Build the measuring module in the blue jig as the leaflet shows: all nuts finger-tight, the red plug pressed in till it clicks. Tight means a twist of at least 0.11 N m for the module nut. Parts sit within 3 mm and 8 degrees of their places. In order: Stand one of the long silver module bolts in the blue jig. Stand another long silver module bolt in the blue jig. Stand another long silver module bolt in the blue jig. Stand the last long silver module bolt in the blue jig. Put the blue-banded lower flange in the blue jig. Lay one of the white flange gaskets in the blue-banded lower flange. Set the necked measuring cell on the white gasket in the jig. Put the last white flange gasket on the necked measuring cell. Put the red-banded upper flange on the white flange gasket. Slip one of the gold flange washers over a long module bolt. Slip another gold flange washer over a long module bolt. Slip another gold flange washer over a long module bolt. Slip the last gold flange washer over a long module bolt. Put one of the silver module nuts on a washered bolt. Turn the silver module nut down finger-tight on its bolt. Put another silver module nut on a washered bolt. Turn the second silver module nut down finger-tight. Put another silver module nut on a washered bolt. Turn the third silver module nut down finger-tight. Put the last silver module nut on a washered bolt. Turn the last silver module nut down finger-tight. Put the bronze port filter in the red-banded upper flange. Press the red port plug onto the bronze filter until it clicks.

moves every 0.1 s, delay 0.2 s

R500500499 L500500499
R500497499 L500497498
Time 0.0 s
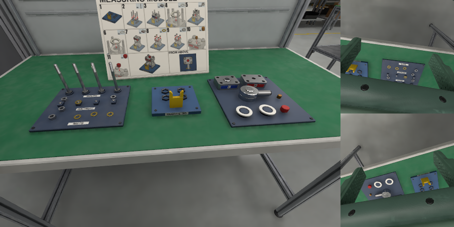C542 R527496268500600500400500501110e590476257 L459497263501600500400501500110e399479253

R500491497e500490493 L500491497e500490493
R500483496501500500500e500481489 L500484497501500500500e500481489
R500477496e499476487 L500477496e501475486
R500473497e497474485 L500472497e503473484
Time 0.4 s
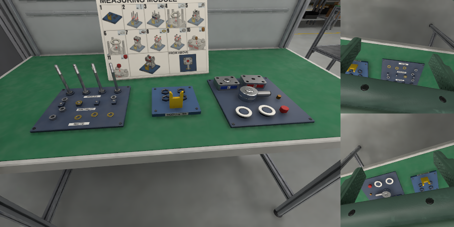C542 R527494267500600500400500501110e590475255 L459496263501600499400501500110e399478251

R500474500e497475486 L500474499e504474485
R500477500e498477489 L500478500e502477489
R500480500e499479492 L500480500e501478492
R500479500e499478492 L500479500e502477491
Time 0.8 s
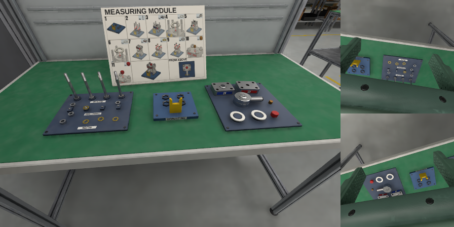C542 R527495276500600500400500500110e589476260 L459497271501600500400501500110e400479253

R500479500e499478492 L500479500e501478492
R500479500e498478492 L500479500e502478493
R500480501e498479493 L500479501e502478493
R500481501e498479493 L500480502e502478493
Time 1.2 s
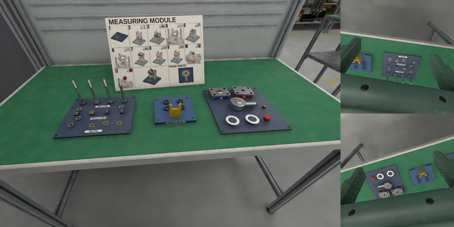C542 R527497278500600500400500501110e588477258 L459498274501600500400501500110e400480252

R500484502e500481496 L500484502500500500500e500481496
R500491502500500500500e501486499 L500491501e499486499
L500498502
hold
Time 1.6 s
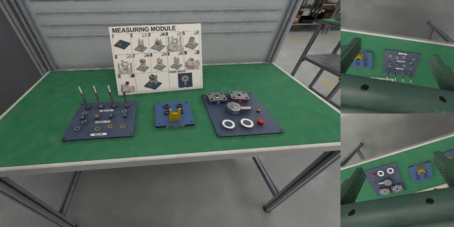C541 R526498287500600500400500502110e585477262 L458500284501600500400501502110e399480260

hold
R500498499500500500500 L500498499500500500500
hold
hold
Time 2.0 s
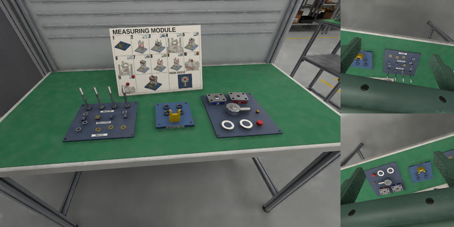C542 R525498287500600500400500500110e585475263 L457499283501600500400501500110e398478257

B503500500
B506499500
B509498500
B512498500
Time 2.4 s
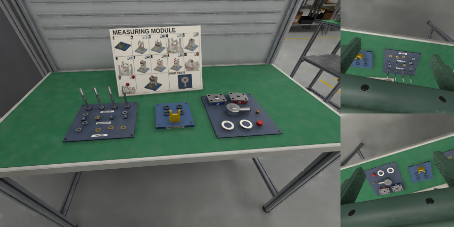C542 R525498288500600500400500500110e585475263 L457499283501600500400501500110e399478258

B516497500
B519497500
B521497500
B523496500
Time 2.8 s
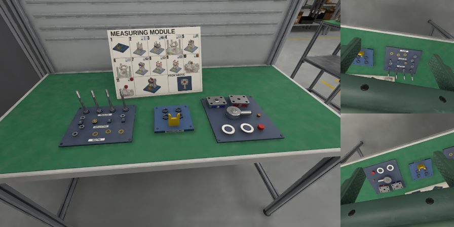C542 R526498290500600500400500500110e587475265 L459499285501600500400501500110e400478259

B525495500
R501500500 B526495500
B528496500
B529496500
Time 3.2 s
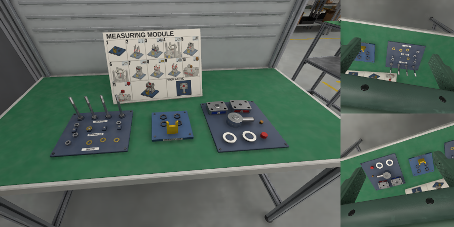C542 R526498292500600500400500500110e586476266 L458500287501600500400501500110e400478260

B529495500
B528495500
B528495500
B528495500
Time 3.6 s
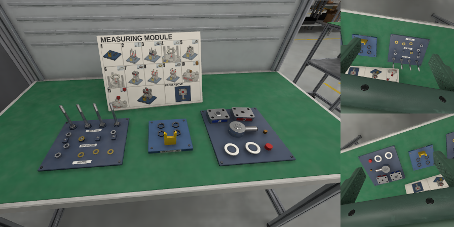C542 R527499289500600500400500500110e587477263 L459501285501600500400501500110e401479258

B526496500
B524496500
B522496500
B520497500
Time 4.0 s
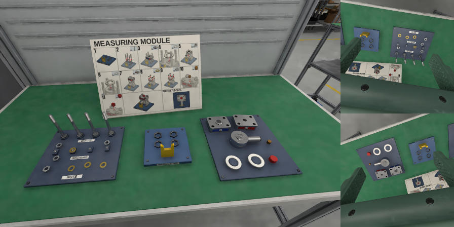C542 R533500286500600500400500500110e593477260 L465501281501600500400501500110e406480254

B518497500
B515497500
B512498500
B508499500
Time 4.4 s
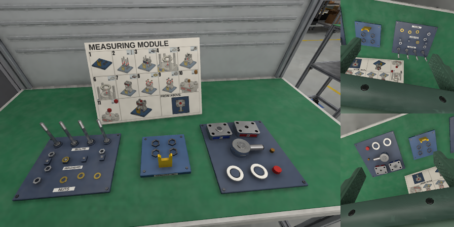C542 R531500288500600500400500501110e591477262 L462501284501600500400501501110e404480258

B505499500
hold
hold
hold
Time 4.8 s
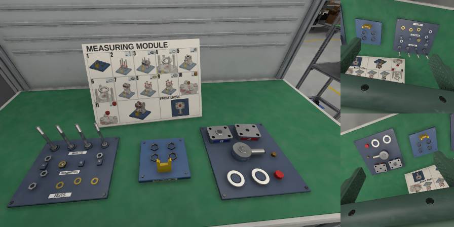C542 R528500287500600500400500500110e589477263 L460501282501600500400501500110e402480256

hold
hold
L499504503500499500500
L498509506500498500492
L497514511500496500500
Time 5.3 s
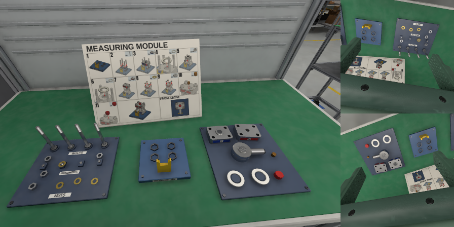C542 R528500287500600500400500500110e589477263 L460501282501600500400501500110e402480257

L496519515500494500485
L494526521500493500500
L492532525500492500491
L491534527500490500500
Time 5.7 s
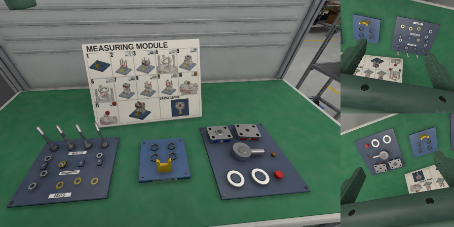C542 R528500287500600500400500500110e589477263 L459507287501600500400501494093e400483260

L490535527500490500490
L491536528501490500500
L493537528501490500491
L493536527500490500500
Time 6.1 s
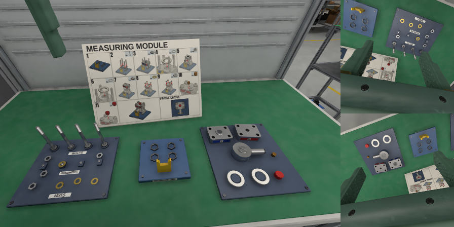C542 R528500287500600500400500500110e589477263 L455522298501600499402501480074e396492267

L492535527500491500491
L491535527501491500500
L491536527501490500491
L492536526501490500500
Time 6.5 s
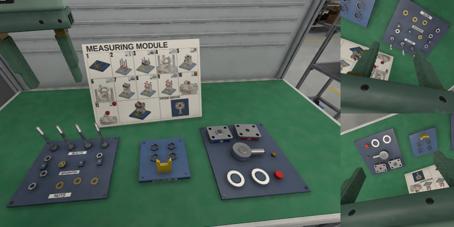C542 R528500287500600500400500500110e589477263 L452538310501600499406501466057e393501274

L492534526500491500493
L493531523500492500500
L495527520501493500496
L495526517501494500500
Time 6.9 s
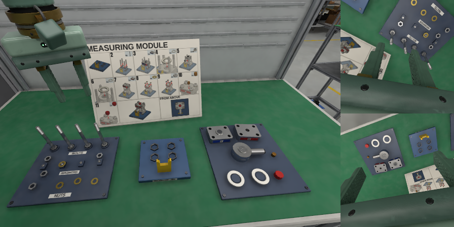C542 R528500287500600500400500500110e589477263 L448553322501600499412500453041e392509279

L495527515501494500497
L496529511500496500500
L497530507500497500500
L499528503
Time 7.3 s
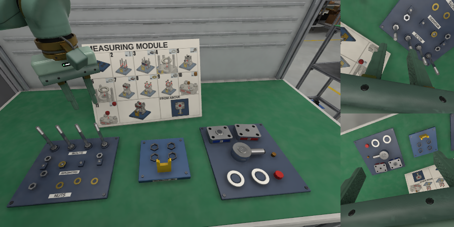C542 R528500287500600500400500500110e589477263 L446566330501600500417501444034e392516282

L500525500
L500518500
L500512500
L500506499
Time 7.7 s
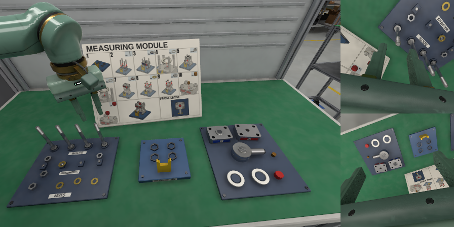C542 R528500287500600500400500500110e589477263 L445578332501600499418500442034e392522284

hold
hold
hold
hold
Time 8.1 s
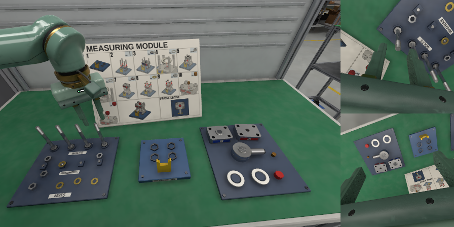C542 R528500287500600500400500500110e589477263 L445581332501600500418500442034e391524284

hold
L500498500
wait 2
L500500499
hold
L500502499
L500505500
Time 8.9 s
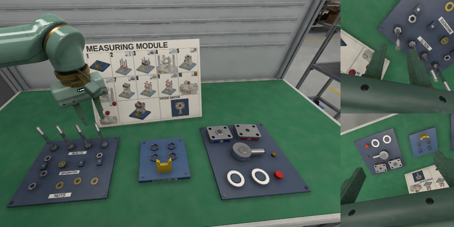C542 R528500287500600500400500500110e589477263 L445581332501600500418501442034e391524284

L500510500501500500503
L499515500
L499518499500500500496
L499519499
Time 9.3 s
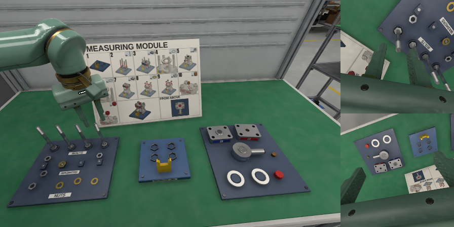C542 R528500287500600500400500500110e589477263 L445583332501600500418501442035e391525284

L500516500
L500511500
L500506499
L500502499
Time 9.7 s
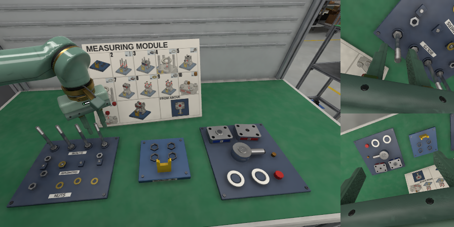C542 R528500287500600500400500500110e589477263 L445591332501600500418501442031e391529285

L500500500501500500503
hold
L500499499500500500496
hold
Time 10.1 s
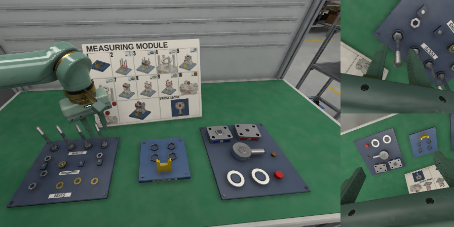C542 R528500287500600500400500500110e589477263 L445593332501600501418501442034e391530285

hold
hold
L500499500500500500470
hold
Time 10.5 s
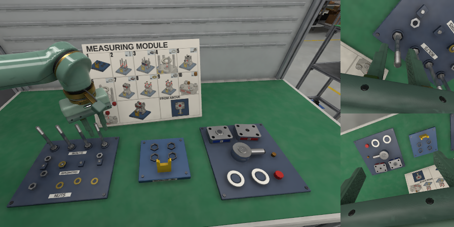C542 R528500287500600500400500500110e589477263 L445593332501600501418501442030e390530285

hold
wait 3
L501494499
L502488499
L505480499
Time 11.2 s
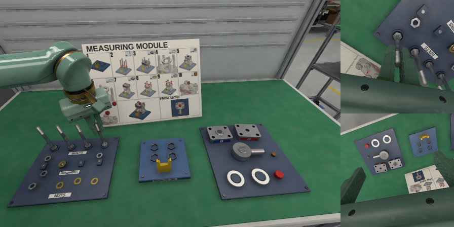C542 R528500287500600500400500500110e589477263 L445593332501600500418501442009e391530285

L510475499
L520481499
L530491498
L540496497
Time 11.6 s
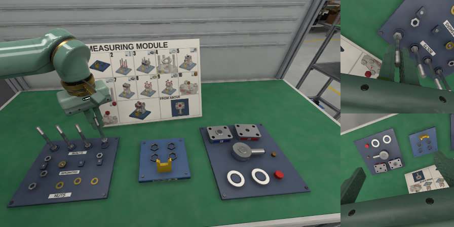C542 R528500287500600500400500500110e589477263 L447585332501600501418501442009e392526285

L546498497
L549499496500499499500
L550500496
L550501497
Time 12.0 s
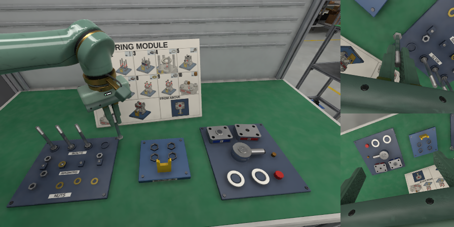C542 R528500287500600500400500500110e589477263 L463583331500600500418500442009e403524292

L550500498
L548499498501499500500
L545499498
L536503499
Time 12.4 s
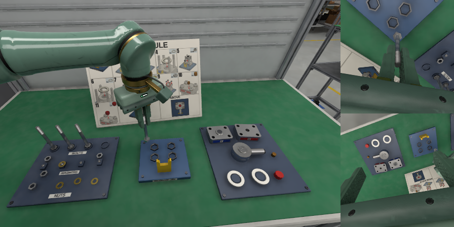C542 R528500287500600500400500500110e589477263 L485583330501600500419501441009e420524300

L525507500500500499500
L513510500
L504510500
L500506499
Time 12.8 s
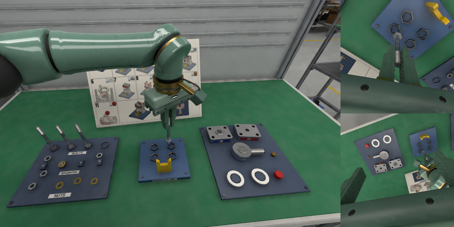C542 R528500287500600500400500500110e589477263 L500585329501600500420501441009e434526303

L500502499
hold
hold
hold
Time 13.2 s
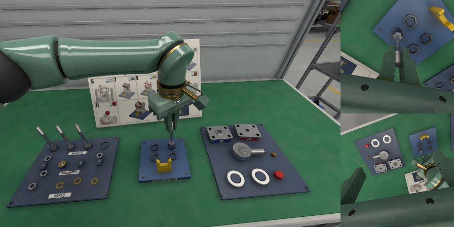C542 R528500287500600500400500500110e589477263 L502588329501600500420501441009e435527303

L499501500
L499503500
L499504500
L499504500
L500503499
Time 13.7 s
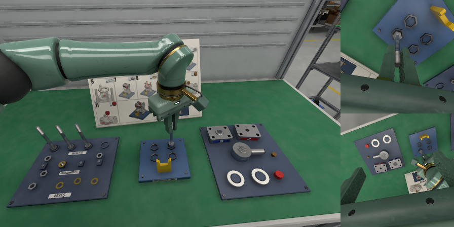C542 R528500287500600500400500500110e589477263 L501589329501600500420501441009e435528303

L500502499
L500502499
L500502499
hold
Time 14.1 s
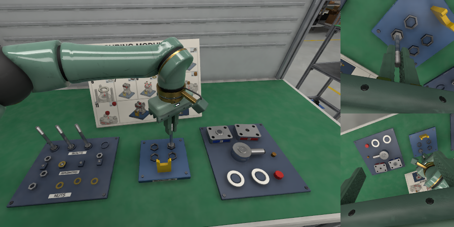C542 R528500287500600500400500500110e589477263 L501590329501600500420501441009e434529303

L500501500
hold
L500501500
hold
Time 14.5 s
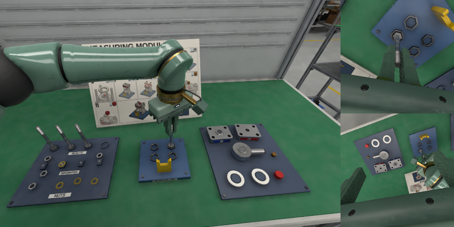C542 R528500287500600500400500500110e589477263 L501591329501600500420501441009e434529303

L500501499
hold
L500499500
hold
hold
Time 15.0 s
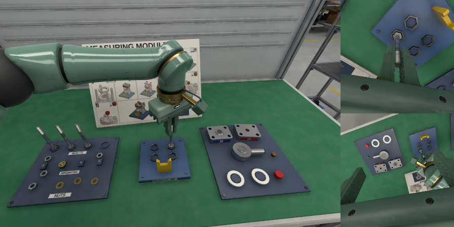C542 R528500287500600500400500500110e589477263 L501591330501600501420501441009e435530303

hold
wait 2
L500500499500500500521
hold
hold
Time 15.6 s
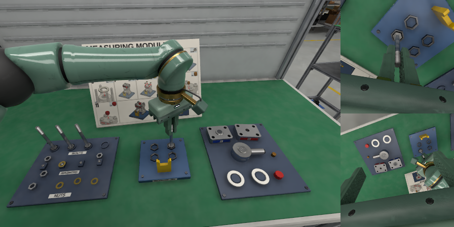C542 R528500287500600500400500500110e589477263 L501591330501600500420501441009e435530303

hold
L500499500
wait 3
L500494499
L500488500
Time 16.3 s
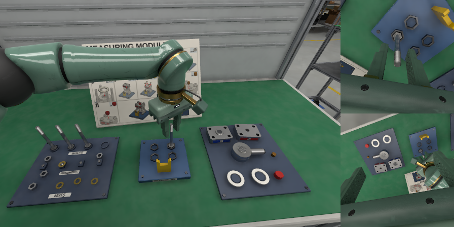C542 R528500287500600500400500500110e589477263 L501591330501600500420501441030e435530303

L500481500
L500475499500501500500
L498471499
L494471499500501500500
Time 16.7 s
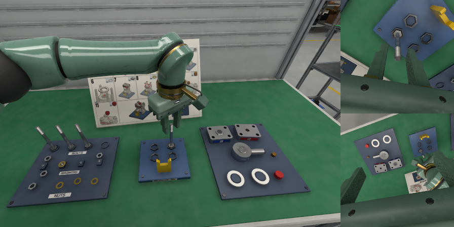C542 R528500287500600500400500500110e589477263 L501587330501600500420501441030e435527303

L485477499
L476485498
L468492499
L463497500
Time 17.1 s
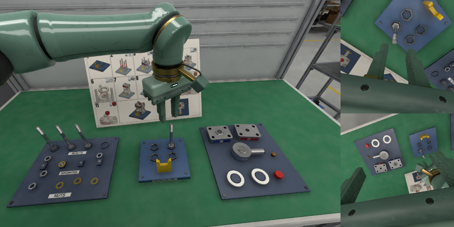C542 R528500287500600500400500500110e589477263 L498576330501600500419501442030e432520301

L459500500500501501500
L455500500
L453499500
L452499500
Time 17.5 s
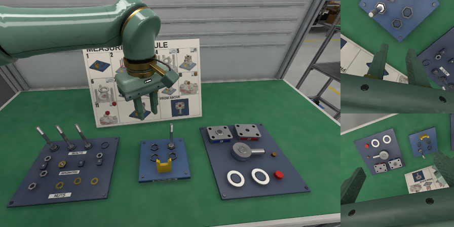C542 R528500287500600500400500500110e589477263 L483574329501600501418501442030e418518297

L452499500
L452500500
L452501499
L453501500
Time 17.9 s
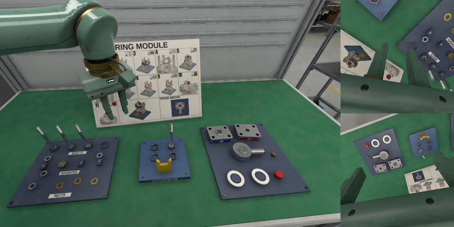C542 R528500287500600500400500500110e589477263 L462574330501600501418501443030e402518290

L456500500
L460501500
L467508500
L475516500
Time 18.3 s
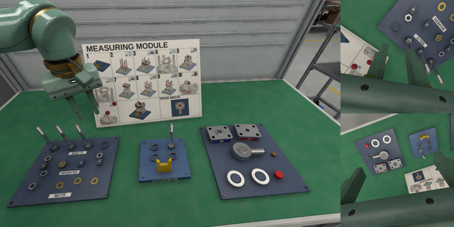C542 R528500287500600500400500500110e589477263 L442574330501600501418501443030e389519281

L486523500
L495527501
L500529501
L501526500
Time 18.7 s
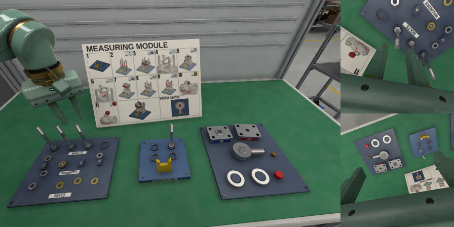C542 R528500287500600500400500500110e589477263 L431580330501600500418501443030e383523276

L501519499
L501512499
L501506499
hold
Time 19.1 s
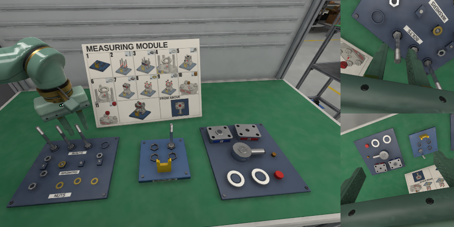C542 R528500287500600500400500500110e589477263 L431591330501600500418501443030e383528277

hold
hold
L500499499500500500470
hold
hold
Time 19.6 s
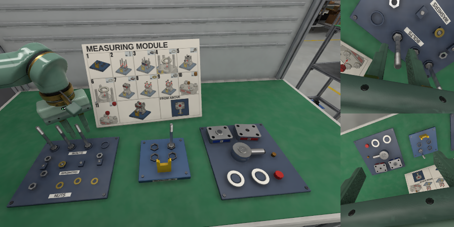C542 R528500287500600500400500500110e589477263 L432593330501600500418501443030e383529277

hold
hold
hold
L500494500
L500488499
